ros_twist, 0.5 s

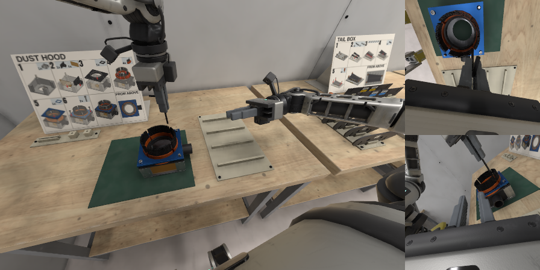R 376 -232 167, 11 99 -5, 90 -12 -42, 22. L 454 -53 192, 0 0 -100, 88 -47 0, 5. Base. Head -22 45. Camera 115 -31 403, 66 -27 -71, -38 -93 0

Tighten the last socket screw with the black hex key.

right_twist: {linear: {x: 0.000, y: 0.000, z: 0.000}, angular: {x: 0.00, y: 0.00, z: 0.00}}
right_gripper: {position: 0.022}
left_twist: {linear: {x: 0.035, y: -0.046, z: -0.047}, angular: {x: 0.00, y: 0.00, z: 0.69}}
left_gripper: {position: 0.000}
cmd_vel: {linear: {x: 0.000, y: 0.000}, angular: {z: 0.000}}
head: {pan: 0.00, tilt: 0.00}
